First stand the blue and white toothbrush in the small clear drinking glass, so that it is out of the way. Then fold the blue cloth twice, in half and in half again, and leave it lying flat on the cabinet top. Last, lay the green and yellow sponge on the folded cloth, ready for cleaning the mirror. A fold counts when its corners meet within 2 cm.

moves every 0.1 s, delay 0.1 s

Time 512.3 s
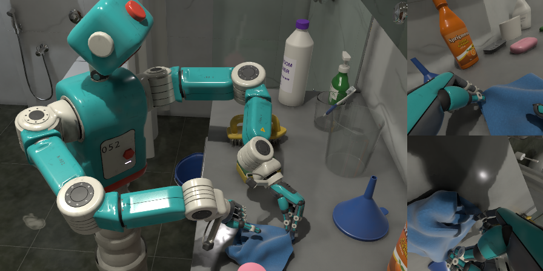C535 R526658389589544491477563574034t510501582i510561582m504529549r493527543l485526539e448631378 L545656388498582443408521533000t510472583i510463584m504470542r493472537l486472534e527616465

hold
hold
Ri502507499 L499500503
L500500506
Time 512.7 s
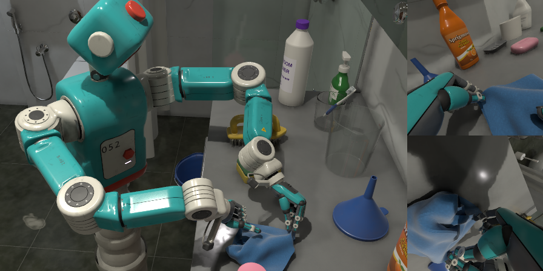C535 R526658389590544491477563574034t510501582i510561582m504529549r493527543l485526539e448631378 L545656387498582443408521533000t510472583i510463584m504470542r493472537l486472534e527616465

Ri502507500 L500500507500501500500
L500500506
L500500504
hold
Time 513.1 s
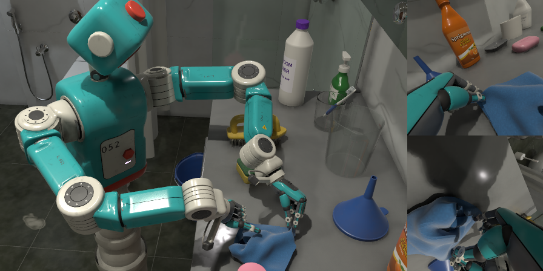C535 R525658389590544491477563574034t510501582i510560584m504529549r493527543l485526539e448631378 L546656390497582443408520534000t510472583i510463584m504470542r493472537l486472534e527616468

hold
Ri503508498
hold
Ri503508497 L498502500
L498504500
L497504499
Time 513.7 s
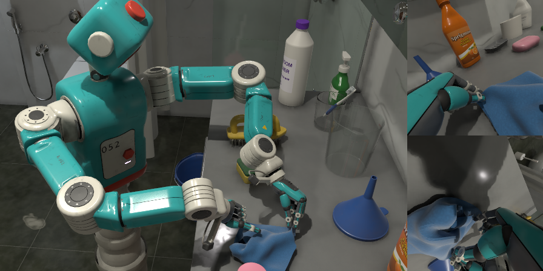C535 R526658389589544491477563574034t510501582i510561583m504529549r493527543l485526539e448631378 L546656390497582443408520534000t510472583i510463584m504470542r493472537l486472534e527616468

L496503499
L495501498
L494501498
L494501498
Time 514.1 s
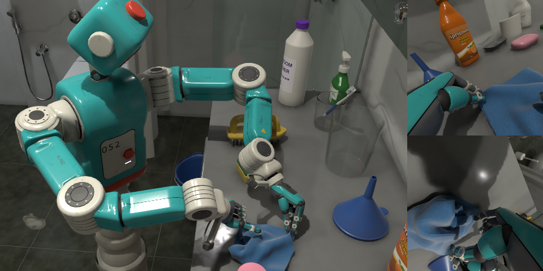C535 R526658389589544491477563574034t510501582i510561582m504529549r493527543l485526539e448631378 L545658389497582443408520534000t510472583i510463584m504470542r493472537l486472534e527617467

L494501499
L494502499
Ri502507499 L494502499
L495502499
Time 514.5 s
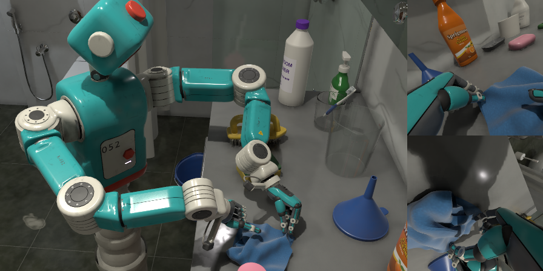C535 R526658389589544491477563574034t510501582i510561582m504529549r493527543l485526539e448631378 L544659388497582443408520534000t510472583i510463584m504470542r493472537l486472534e527618466

L495502499
hold
Ri502507500
hold
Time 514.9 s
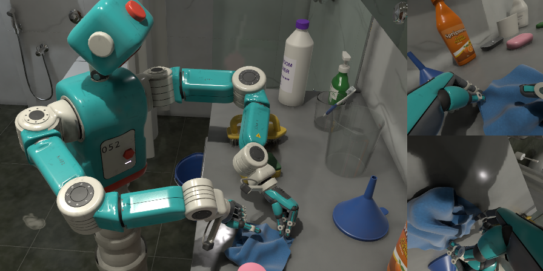C535 R526658389589544491477563574034t510501582i510561582m504529549r493527543l485526539e448631378 L542660388497582443408520534000t510472583i510463584m504470542r493472537l486472534e527618465

L499500501
hold
L499500502
L500500503t502480492
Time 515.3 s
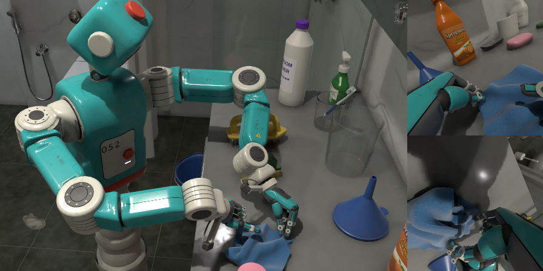C535 R526658389589544491477563574034t510501582i510561583m504529549r493527543l485526539e448631378 L542660388497582443408520534000t510472583i510463584m504470542r493472537l486472534e527619465

L500500502t501487495i502514495m500500501r500500501l500500501
Lt501500498i501502498m500500503r500500503l500501501
Lt499510499i498494499m500500504r500502505l501502504
Lt500511499i495491499m500502506r500502505l501501504
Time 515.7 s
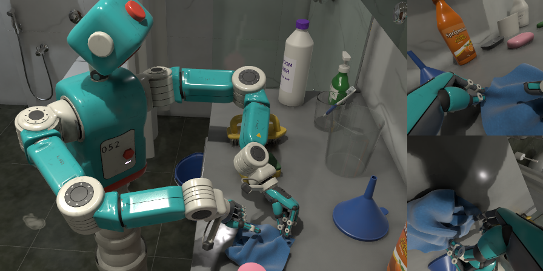C535 R526658389589544491477563574034t510501582i510561583m504529549r493527543l485526539e448631378 L543660389497582443408520534000t509473583i514463584m504470544r493472539l486473535e527619466

Ri502507498 Lt501511499i497491499m500501505r500501503l500501503
Lt500505500i498496500l500500502
Lt500501500i499499500r500500501
Ri503507498 Lt500498500
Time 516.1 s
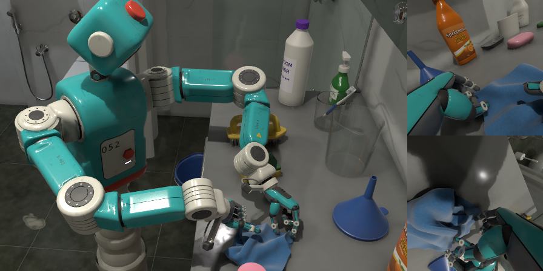C535 R526658389589544491477563574034t510501582i510561583m504529549r493527543l485526539e448631378 L543660389497582443408520534011t510483582i510455583m504471549r493474543l486474539e527619466

L498497500t500491499i501506499m500500499
L499495500t501487497i502511497m500500498r500500498l500500498
L499491501t501487496i502512496
L500486503t500507501i499496501m500500501r500500501l500500501
L501478506i498492502r500500501l500500501e499487505
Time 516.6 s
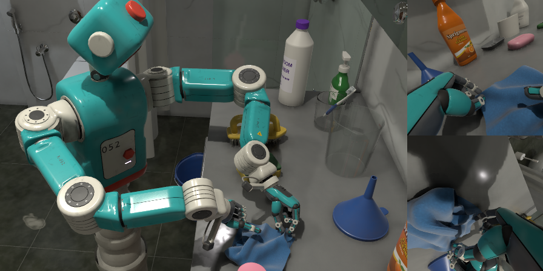C535 R526658389589544491477563574034t510501582i510561582m504529549r493527543l485526539e448631378 L543658389497582443408520534000t511473580i511463581m504471547r493474542l486474538e527618466

Ri502507500 L501474508t499511502i498491502l500500501e499485508
L500482506t500504501i500497501e499490505
L499493502
hold
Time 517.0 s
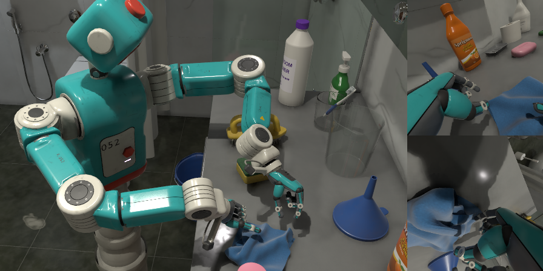C535 R526658389590544491477563574034t510501582i510561583m504529549r493527543l485526539e448630378 L544650391497582443408520534011t510483582i510455583m505471549r493474543l486474539e527613470

Ri502507499
Lt500505500i500495500
L500500501500502501500t500506500i500494500
L503500501500505503500
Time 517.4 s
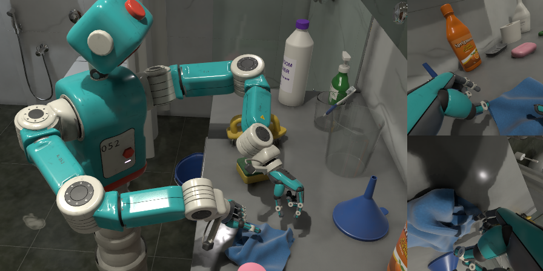C535 R526658389590544491477563574034t510501582i510561583m504529549r493527543l485526539e448631378 L544650391497582443408520534011t510484582i510454583m505471549r493474543l486474539e527613470

L507500502499509506500
L509500502499511508500
L510499502498512508500
L509499502498512507500e499496496
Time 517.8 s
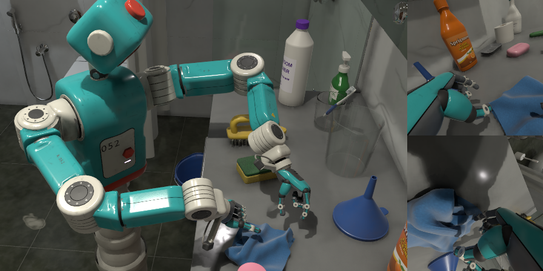C535 R526658389590544491477563574034t510501582i510561583m504529549r493527543l485526539e448631378 L547650392484581444411513544019t510489582i510449583m505471549r493474543l486474539e527612471

L510498502498511507500e501505494
L510498501498511507500
L508498502498512508500
L506499503498512508500
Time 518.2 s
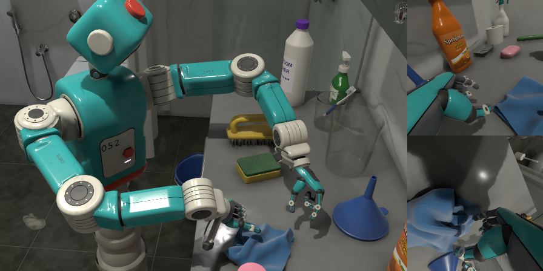C535 R526658389590544491477563574034t510501582i510561583m504529549r493527543l485526539e448630378 L552650392466577445419506558019t510489582i510449583m505471549r493474543l486474539e527614470

L504499503498510506500
L502500502498507504500
Ri502506498 L500500501499504502500
hold
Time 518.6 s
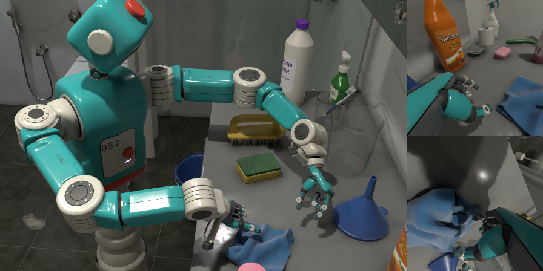C535 R526658389589544491477563574034t510501582i510561583m504529549r493527543l485526539e448630378 L554650393452571449427500569019t510489582i510449583m505471549r493474543l486474539e527620467

hold
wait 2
Ri502506500
hold
L496498501
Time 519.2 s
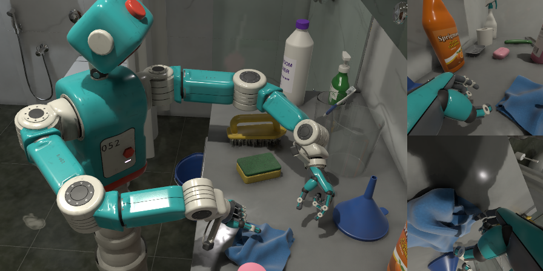C535 R526658389590544491477563574034t510501582i510561582m504529549r493527543l485526539e448631378 L555650393451571449428500570019t510489582i510449583m505471549r493474543l486474539e527621467

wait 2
Ri502505499
hold
L497499500
L494501494
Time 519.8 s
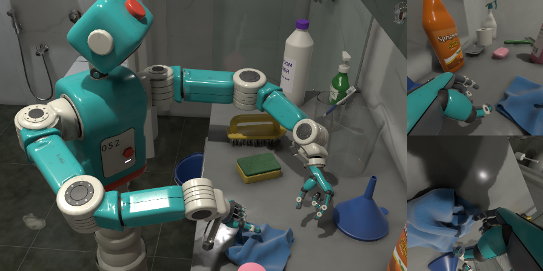C535 R526658389589544491477563574034t510501582i510561583m504529549r493527543l485526539e448631378 L554650393451571449428500570019t510489582i510449583m505471549r493474543l486474539e527621467

L490503487500501500500
L488504484
L488504484
L490505486
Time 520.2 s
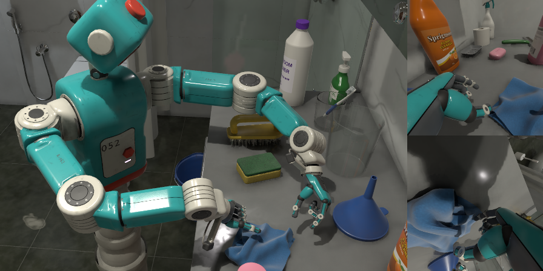C535 R526658389589544491477563574034t510501582i510561582m504529549r493527543l485526539e448631378 L551651388450571450429500570019t510489582i510449583m505471549r493474543l486474539e527621464

L492506490
Ri502505500 L494506495499500500500
L496506499
L498504500
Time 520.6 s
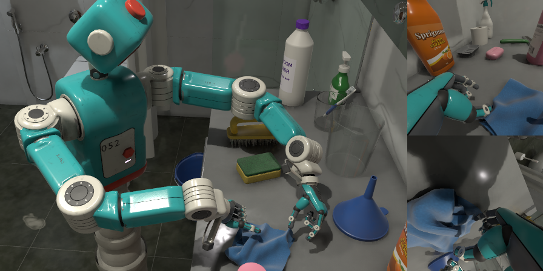C535 R526658389590544491477563574034t510501582i510561583m504529549r493527543l485526539e448630378 L549654384450570450429500570019t510489582i510449583m505471549r493474543l486474539e526623460

L498501501
hold
hold
hold
L497501500
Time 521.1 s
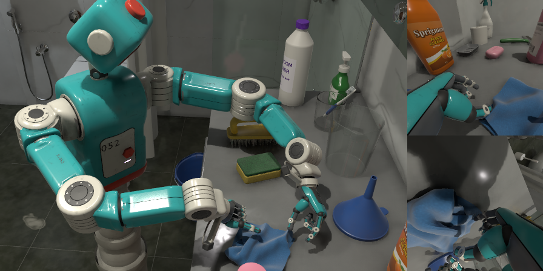C535 R526658389589544491477563574034t510501582i510561583m504529549r493527543l485526539e448630378 L549655384450570449429500570019t510489582i510449583m505471549r493474543l486474539e526623460

L496504501
Ri502506499 L495504502
L495503502
L495503502
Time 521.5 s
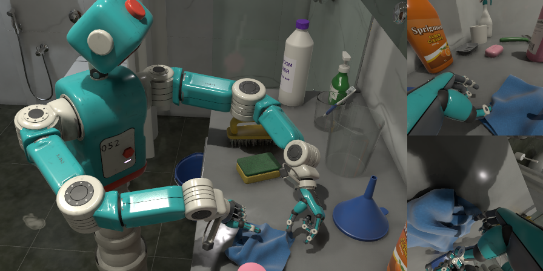C535 R526658389589544491477563574034t510501582i510561583m504529549r493527543l485526539e448630378 L548657384450570449429500570019t510489582i510449583m505471549r493474543l486474539e526624460

L495503503
L495503503
L496504502
L496504502
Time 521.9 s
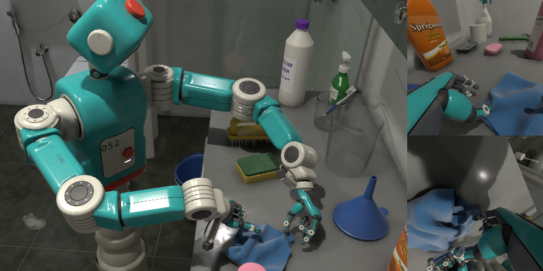C535 R526658389589544491477563574034t510501582i510561583m504529549r493527543l485526539e448630378 L547658385450570449429500570019t510489582i510449583m505471549r493474543l486474539e527625462

L496503502
hold
Ri502506498
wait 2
L498493501
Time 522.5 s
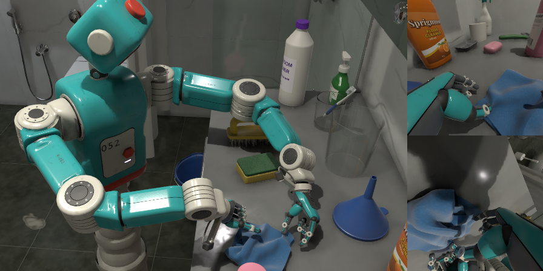C535 R526658389589544491477563574034t510501582i510561582m504529549r493527543l485526539e448630378 L547660385450570449429500570019t510489582i510449583m505471549r493474543l486474539e527625462

L498487501
Ri502505500 L500485503
L503486506
L507487512
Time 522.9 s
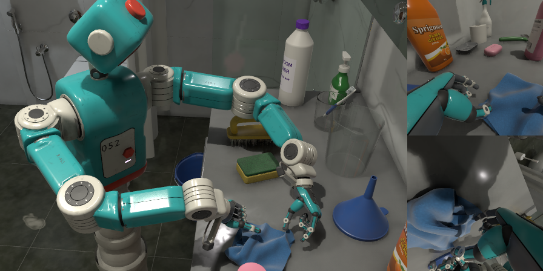C535 R526658389590544491477563574034t510501582i510561582m504529549r493527543l485526539e448630378 L547656386450570449429500570019t510489582i510449583m505471549r493474543l486474539e527623463

L511487516
L512487518
L511490516
L505494509
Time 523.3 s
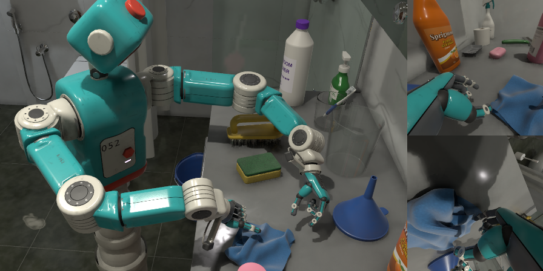C535 R526658389590544491477563574034t510501582i510561583m504529549r493527543l485526539e448631378 L552651391450570449429500570019t510489582i510449583m505471549r493474543l486474539e527622467

hold
L498498501
hold
R498499501i502505500 L497498502501500499500
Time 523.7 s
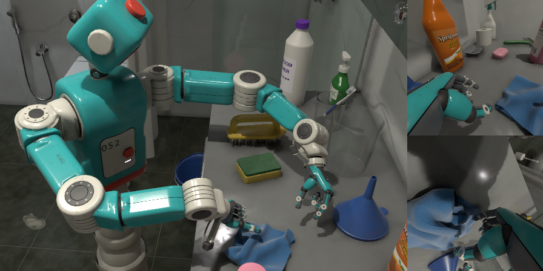C535 R526658389590544491477563574034t510501582i510561583m504529549r493527543l485526539e448631378 L554650394450570449429500570019t510489582i510449583m505471549r493474543l486474539e527622468

R498491501 L494491508503501496500e501490505
R497483501 L491484515505503493500e500485514
R492478501i500501500e502495499 L487482522507505490500e499484519
R485477500i498497500e490489492 L484485525509506488500
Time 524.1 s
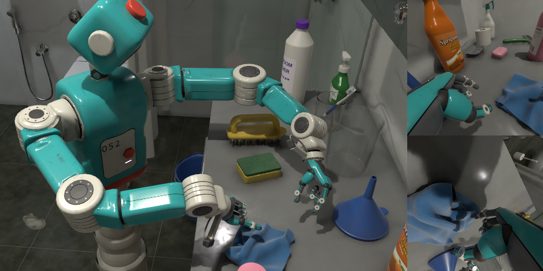C535 R526655389589544491477563574036t510501582i512565583m504529549r493527543l485526539e448629378 L553646397453575453430501572019t510489582i510449583m505471549r493474543l486474539e527618472

R479481499i498496500 L484489525510506487500
R476484497 L485492522511506486500
R476486496i500498500 L486493520511507486500
R475487496 L486496520511507486500
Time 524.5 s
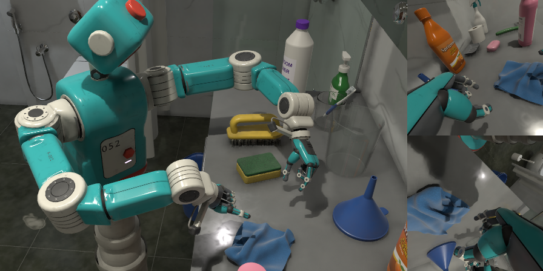C535 R518646388589544491477563574034t510501582i510562583m504529549r493527543l485526539e441625373 L548642407465588468437503578019t510489582i510449583m505471549r493474543l486474539e526614481

R473488496 L487497520510507486500
R471489495 L487498521510507486500
R465488492500504500500 L485501524511507486500
R460487489500509500500 L484504528511506486500
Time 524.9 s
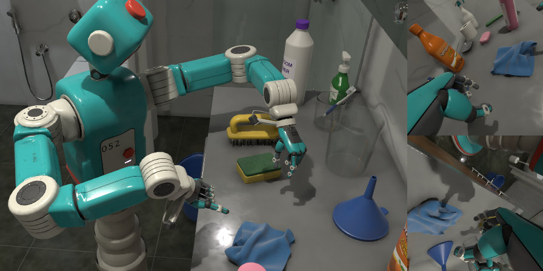C535 R508641386589544491477563574034t510501582i510561583m504529549r493527543l485526539e431623369 L543641416482597485446503584019t510489582i510449583m505471549r493474543l486474539e524613488

R457489485500511500500 L484506530510506486500
R457491483500511500500 L485508531510507486500
R458492485500511500500 L487509528510507487500
R462493488500509500500 L488508524509505489500
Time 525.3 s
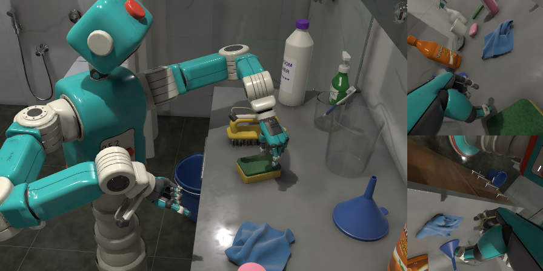C535 R490637379587544478488563577034t510501582i510561583m504529549r493527543l485526539e414621366 L538644429502600501455500589019t510489582i510449583m505471549r493474543l486474539e520617497

R472494491501507500500 L491506518507504492500
R482496494500504500500 L494505512504503495500
R491498497500502500500 L496503506502501497500
hold
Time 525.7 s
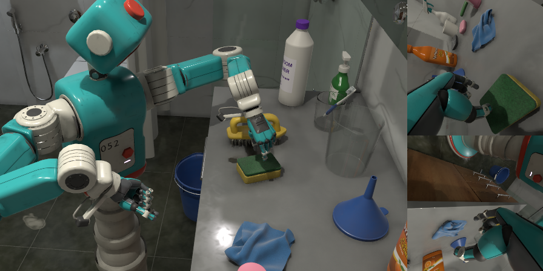C535 R478634375585544469496563578034t510501582i510561583m504529549r493527543l485526539e402620368 L534647437515598511460496592019t510489582i510449583m505471549r493474543l486474539e517620502

L499499501
hold
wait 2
L499500501
L500500501
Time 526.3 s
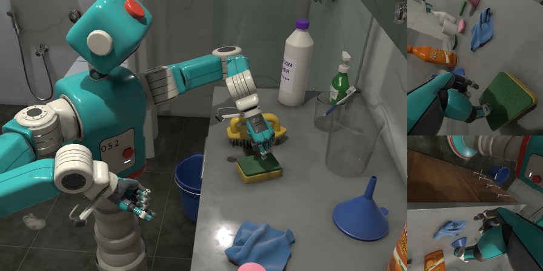C535 R478634375584544469496563578034t510501582i510561583m504529549r493527543l485526539e401620368 L534647437516598511460496592019t510489582i510449583m505471549r493474543l486474539e517620503

hold
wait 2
Lt500501500i500498499
Lt500510501i500488499m499498508r500500504l500500501
Lt499523497i501475494m498482523r499495519l501501510
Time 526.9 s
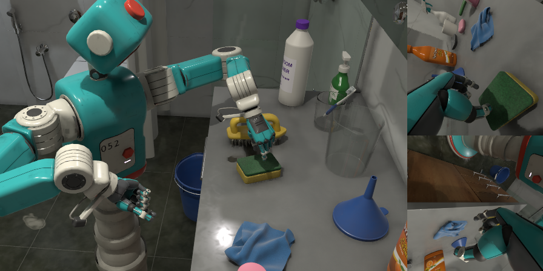C535 R478634375584544469496563578034t510501582i510561583m504529549r493527543l485526539e401620368 L534647438516598511460496592019t510489582i510449583m505471549r493474543l486474539e517620503

Lt498529491i503472491m498456525r498469532l498486527
Lt499525488i504476488m499446513r498447524l495458525
Lt500515490m500461500r499449508l493444505
Lt501507494m500481495r501468495l495459491
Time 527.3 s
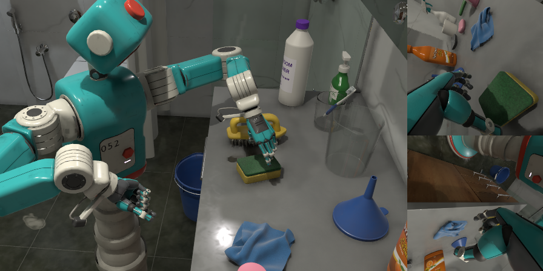C535 R478634375584544469496563578034t510501582i510561583m504529549r493527543l485526539e401620368 L534647438516598511460496592063t509518576i513419575m502433577r491447576l484461566e517620503

Lm500492496r501485493l499482488
Lr500493495l500494493
L499505501t500496503i500504504m500504503r500503502l502500501
L500516503
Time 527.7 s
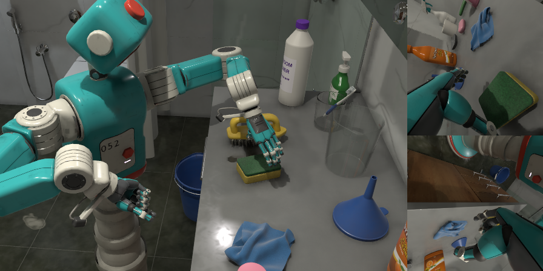C535 R478634375584544469496563578034t510501582i510561583m504529549r493527543l485526539e401620368 L534647437516598511460496592063t510525570i514413570m502413571r492413570l480419557e517620503

L500523504i500504504
L499523503500501501500t500498502i500502501m500501500
L499522502t500498501i500503501m500501500
L499521501500500500500t500501500i500502501m500501501
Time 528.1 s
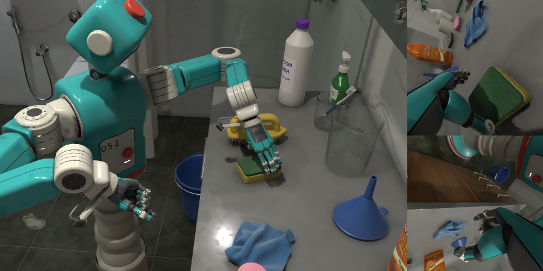C535 R478634375584544469496563578034t510501582i510561583m504529549r493527543l485526539e401620368 L535655438516598511460496592063t510520574i514417574m502418575r492418573l481421559e516622504

L498515501t501500500m500500501
L498507501t500494503i500504502m500502501r500502501l500502502
Lt500499500i500499500m501500500r500499500l500501500
Lt501500500i500499499m501500500r500499500l500500499
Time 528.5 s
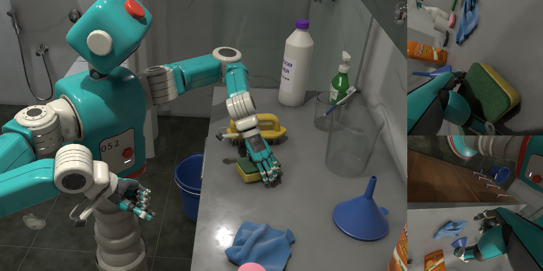C535 R478634375584544469496563578034t510501582i510561583m504529549r493527543l485526539e401620368 L535662439515598511460496592063t510520574i514420575m502419576r492419574l481421560e515622505

L499499500t501496503i500508506m500511507r500511506l500509507
Lt501491506i500512507r500513507
Lt500490506i500513506m500512505r500513505l501510508
Lt500491505i500516503m500513502r500512502l501509505
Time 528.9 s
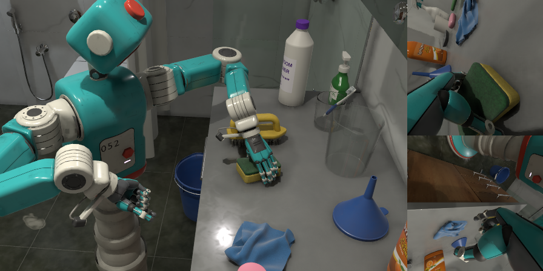C535 R478634375584544469496563578034t510501582i510561583m504529549r493527543l485526539e401620368 L535662439515598511460496592063t510516577i514425580m503427581r492427579l481428565e515622504

Lt500491503m500511500r500506500l501508504
Lt501485502i500503499m500505500r500505500l500506503
Li500502500m500504500r500504500l500502501
Lt501493502i500504500m500504500r500510500l500508502
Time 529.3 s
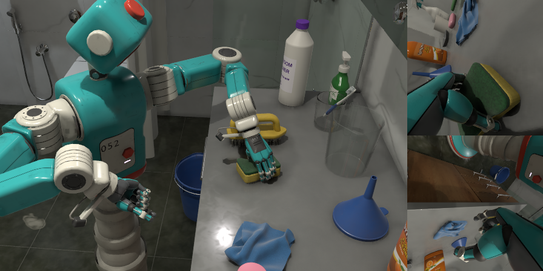C535 R478634375584544469496563578034t510501582i510561583m504529549r493527543l485526539e401620368 L535662439515598511461496592059t509508581i514439583m503438583r492437580l482437571e515622504

Lt500488502i500510500m500508500r500510500l500509501
Lt500480501i500513499m500509499r500509500
hold
Lt500480499i500509499m500506499r500505500l501504500
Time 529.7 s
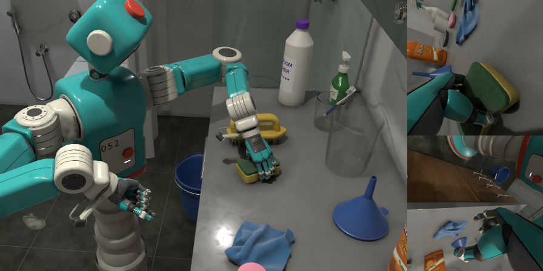C535 R478634375584544469496563578034t510501582i510561583m504529549r493527543l485526539e401620368 L535662439515598511461496592047t510501582i514445583m503444583r492444580l481444572e515622504

Lt500484499r500506500l501505501
Lt500489500i500505500r500506500l500506501
Lt500493500m500503500r500507500l500506500
Lt499495500i500503500l500506500
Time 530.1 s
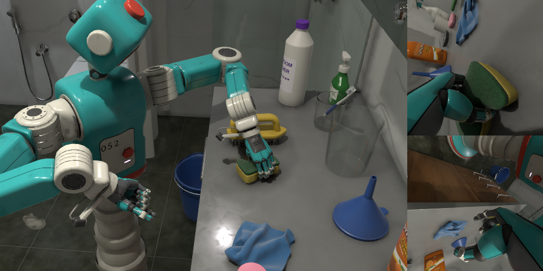C535 R478634375584544469496563578034t510501582i510561583m504529549r493527543l485526539e401620368 L535662439515598511460496592037t511496583i514449582m503448582r492448581l481447572e515622504

Lt499496500i500502500m500502500
Lt499496500i500501500m500501500
Lt499496500
Li500501500
Lt499495500
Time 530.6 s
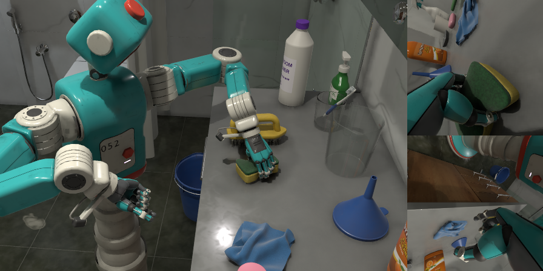C535 R478634375584544469496563578034t510501582i510561583m504529549r493527543l485526539e401620368 L535662439515598511461496592043t512501582i513448583m503449583r491451581l481450572e515622504

hold
L499491501i501501500
L499478500
L498468491500497500500
L497465478500493500500t497496500
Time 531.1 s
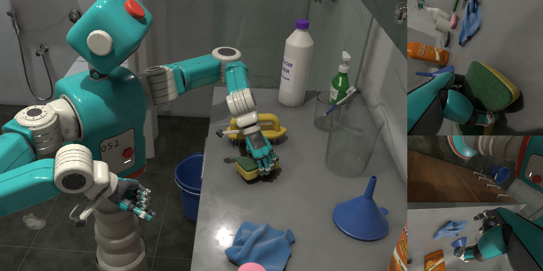C535 R478634375584544469496563578034t510501582i510561583m504529549r493527543l485526539e401620368 L535658439515598511460496592043t513501582i514447583m503449583r491451581l481450572e515622505

L497470463500488500500m500501500
L497480452500484500500e523473444
L496489446500483499500e517474436
L494494445500483499500m500501500e508477433
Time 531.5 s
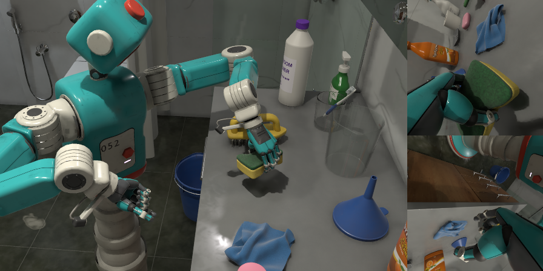C535 R478634375584544469496563578034t510501582i510561583m504529549r493527543l485526539e401620368 L534646424513598514446495584044t513501582i514447583m503448583r491451581l481451572e524614488

L493500446500484500500
L494505446499485500500
L494509446499486499500
L494511448499487499500
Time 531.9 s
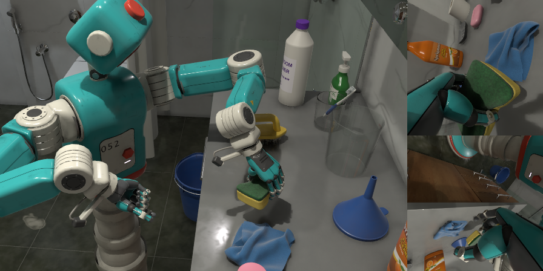C535 R478634374584544469497563578034t510501582i510561583m504529549r493527543l485526539e401620368 L532646401510598517428495569044t513501582i514447583m502448583r491451581l481451572e525607461

L495510458499490500500
L497507471499493500500
L499504485500496500500
L500502496
